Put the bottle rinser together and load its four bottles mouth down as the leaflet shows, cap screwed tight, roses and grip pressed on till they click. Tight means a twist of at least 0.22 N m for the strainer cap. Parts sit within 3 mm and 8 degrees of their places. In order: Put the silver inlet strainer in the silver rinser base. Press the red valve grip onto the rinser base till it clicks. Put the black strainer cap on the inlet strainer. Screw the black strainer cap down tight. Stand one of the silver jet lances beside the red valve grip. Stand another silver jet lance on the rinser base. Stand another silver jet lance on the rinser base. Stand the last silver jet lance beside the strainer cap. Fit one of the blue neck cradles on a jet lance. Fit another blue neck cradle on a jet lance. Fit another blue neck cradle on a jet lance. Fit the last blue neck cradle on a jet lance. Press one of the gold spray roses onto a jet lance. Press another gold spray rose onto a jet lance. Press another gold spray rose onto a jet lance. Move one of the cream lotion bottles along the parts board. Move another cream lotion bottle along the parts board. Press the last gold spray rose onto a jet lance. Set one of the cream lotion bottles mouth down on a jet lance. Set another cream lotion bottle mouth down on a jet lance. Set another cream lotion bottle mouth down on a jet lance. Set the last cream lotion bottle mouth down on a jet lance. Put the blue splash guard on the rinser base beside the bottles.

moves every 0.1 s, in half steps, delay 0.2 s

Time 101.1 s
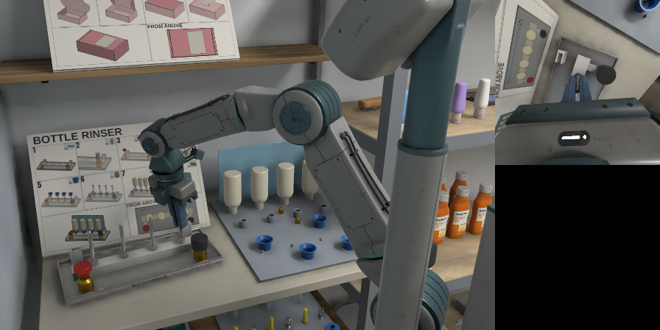C522 R458639493511599513578500437007e523554443

hold
hold
R500502500500500500521
hold
hold
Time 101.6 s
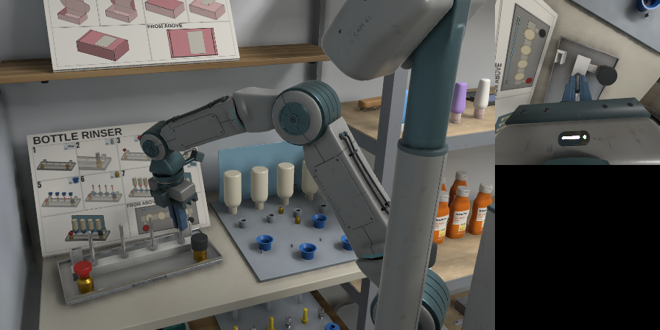C522 R457640493511599513578500437009e523555443

hold
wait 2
R500470500500500500530
R502442499
R504430501500498500500
R507438504500496500500
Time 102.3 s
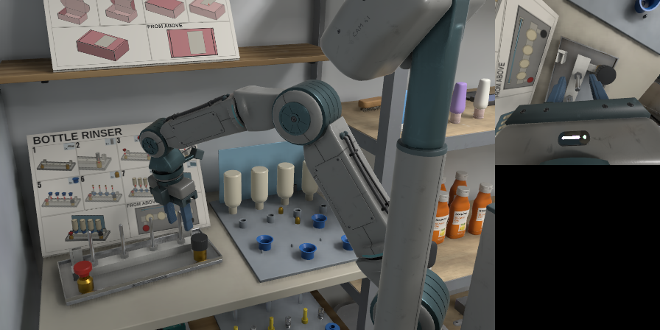C522 R457637493511599513578500437057e523554443

R518454512500494500500
R534470517500490500500
R559492519500482500500
R580508512500476500500
R597522504500474500500
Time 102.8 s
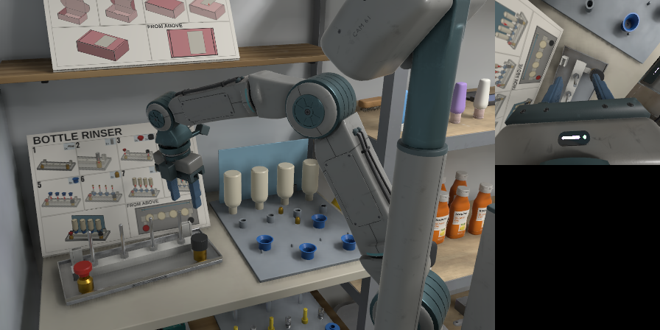C522 R463624496510599514582500443058e529551441

R604532500500472500500
R607540497499470498500
R605544497499470498500
R599552497500472500500
R591554499500474500500
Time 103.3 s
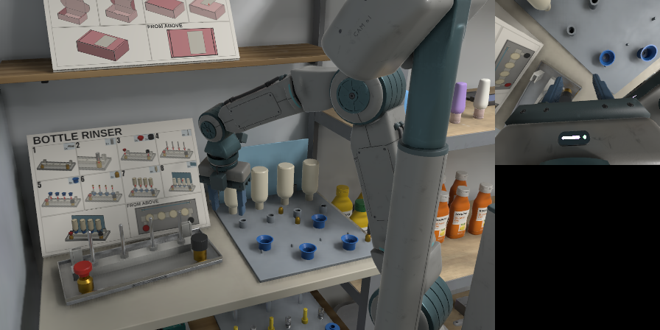C522 R489632496506598516594500465058e546543435

R570546499500478500500
R548534499499484498500
R525518499
R509506502500498500500
hold
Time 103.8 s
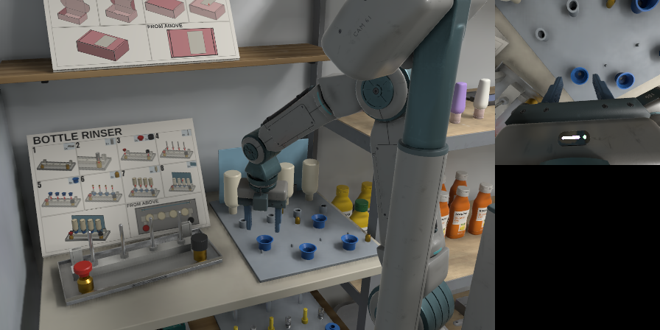C522 R507644496503598517599500485058e555540430

hold
hold
R500522500
R502544499
R501548502
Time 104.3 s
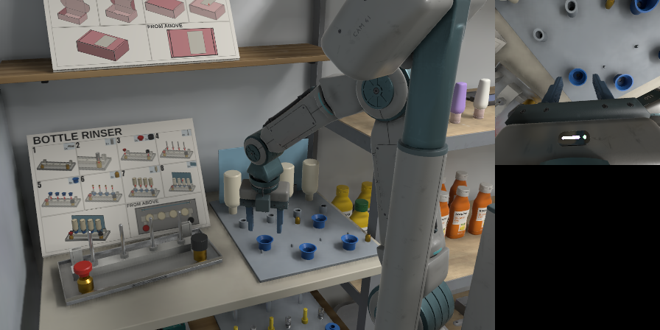C522 R508644497502598517599500485058e556540430

R500536500
R500520500
hold
hold
hold
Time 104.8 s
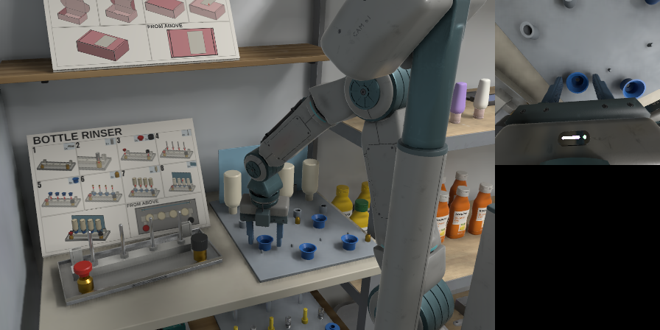C522 R508653497502598517599500485058e552542434

R500500500500500500482
hold
hold
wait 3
R498480499
R491460496500498500500
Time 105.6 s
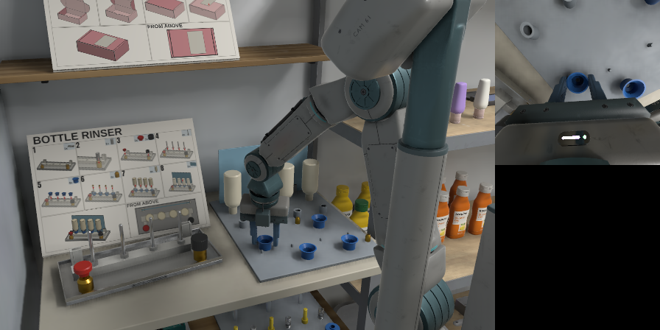C522 R508653497502598517599500485041e552542434

R474452491500496500500
R454456484500494500500
R433450477500492500500
R421444470500490500500
R412442469500490500500
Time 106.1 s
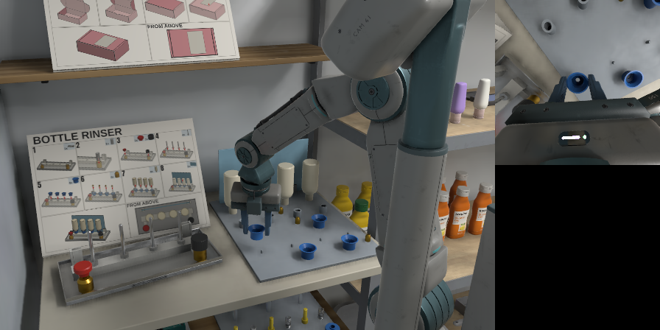C522 R501644494502598517599500488041e554541431

R410446469500490500500
R406452470498492501500
R402460470498492501500
R398468471500492500500
R398474471500492500500
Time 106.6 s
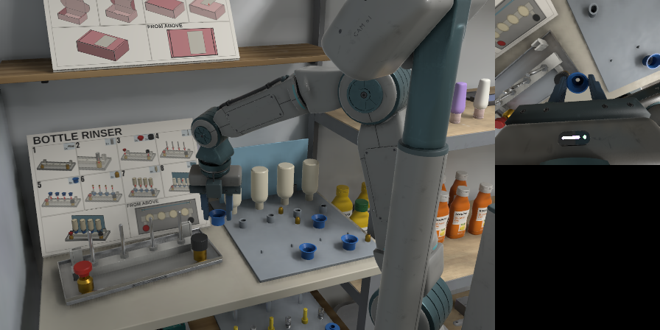C522 R477629486500599517600500496041e548542431

R398478471500494500500
R396480471500494500500
R396480469501494502500
R396480471501494502500
R396480471500494500500
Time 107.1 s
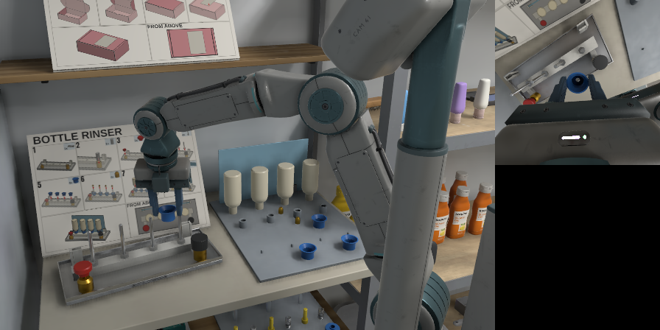C522 R450623477500599517600500503041e533548436

R397482473500494500500
R400490476501494502500
R404496484502494501500
R417508492502494499500
R434516500500494500500
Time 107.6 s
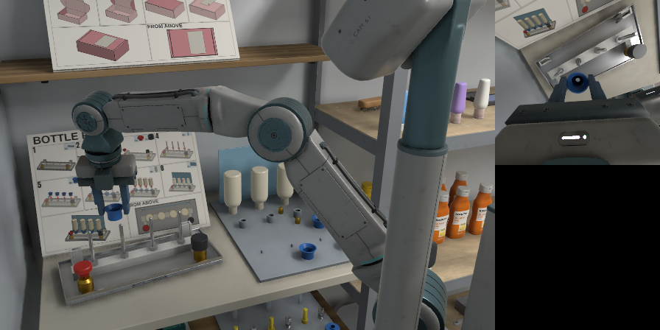C522 R424618470499599517600500508041e512561438

R459522503
R480524502
R494516500
R499506502
R501500502
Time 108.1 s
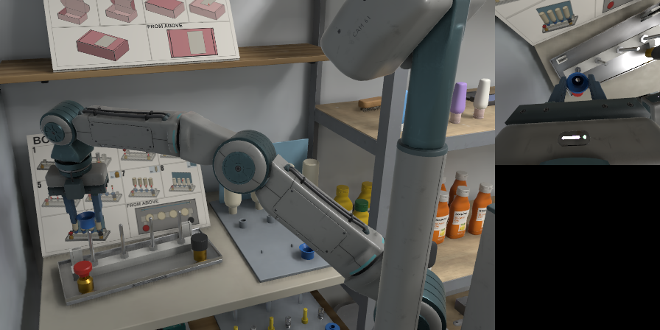C522 R411623470499599517599500511041e497576439

hold
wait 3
R500502500
R502506499
R502510499
R502512499
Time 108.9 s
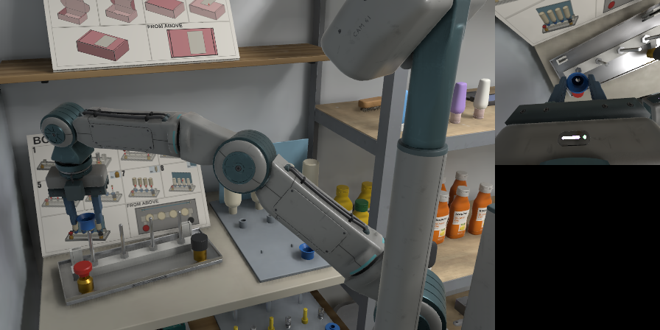C522 R411624470498599517599500511041e497576439

R502512499
R502512499
R500510500
R500510500
R500508500
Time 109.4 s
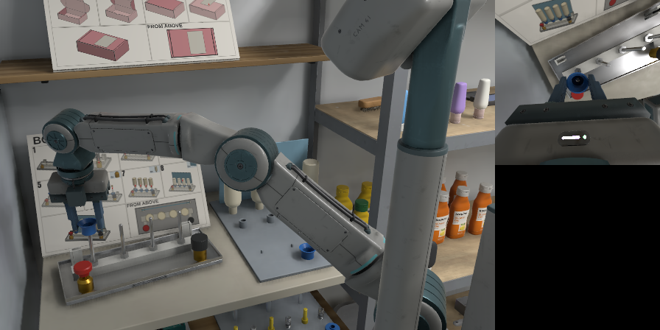C522 R411627470498599517599500511041e498575439

hold
hold
hold
R500522500
R500546500
R501558502e503500512
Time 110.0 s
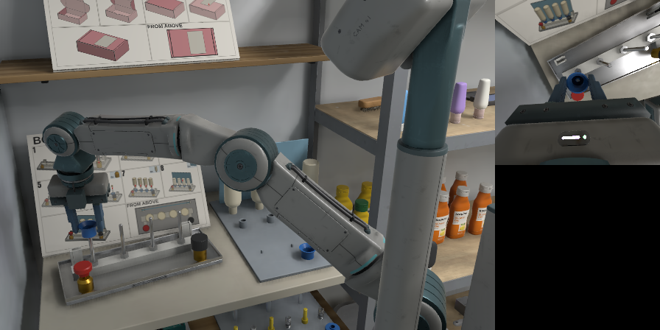C522 R411628470498599517599500511041e498575439

R502558501
R502554499
R500544500
R500524500
hold
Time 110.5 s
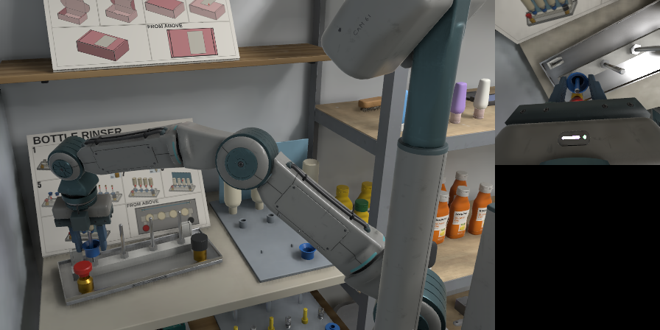C522 R411642470498599517599500511041e498575441

R500500500
hold
R500500500500500500517
hold
hold
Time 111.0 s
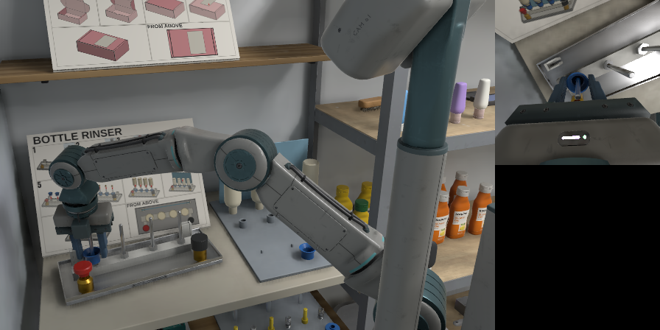C522 R411645470498599517599500511041e498576441

hold
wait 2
R501474498
R503448495
R507430481498498501500
R513432471
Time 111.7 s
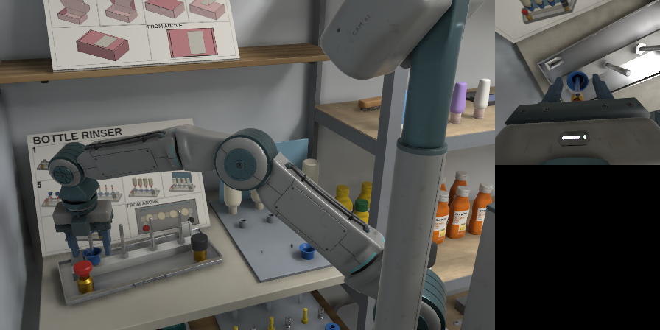C522 R411642469498599517599500511058e498575441

R525442472498500501500
R538454479
R560470493496500499500
R583482506
R602492517
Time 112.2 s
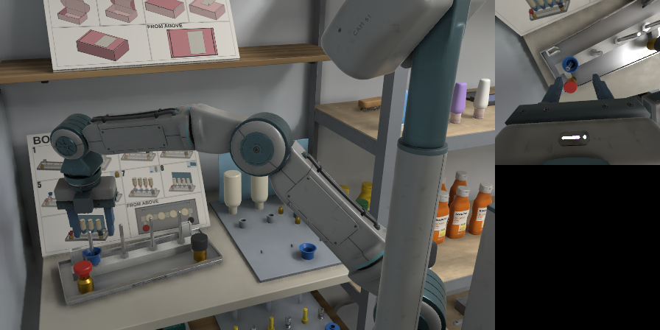C522 R418627464498599516599501511058e504567438

R609498519498500499500
R610502521496502499500
R610502523
R612500522498500499500
R612500522498500499500
